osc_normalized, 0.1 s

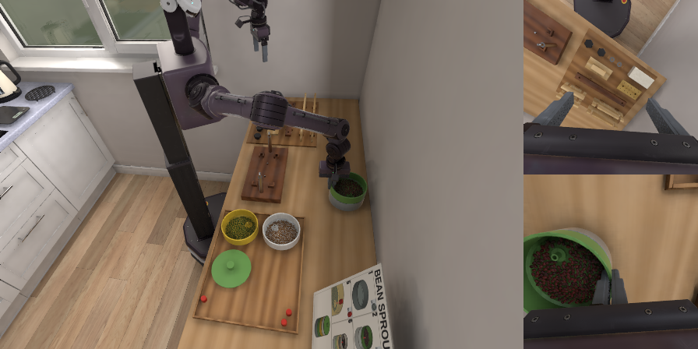R 463 -473 74, 0 1 -100, -91 42 0, 2. L 383 107 400, 0 0 -100, 0 100 0, 110. Base. Camera 10 -1100 956, 18 66 -73, 94 -33 -7

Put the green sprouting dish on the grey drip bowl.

[0.002, -0.002, -0.005, 0.000, 0.000, 0.000, 1.00, 0.000, 0.000, 0.000, 0.000, 0.000, 0.000, -1.00, 0.000, 0.000, 0.000]
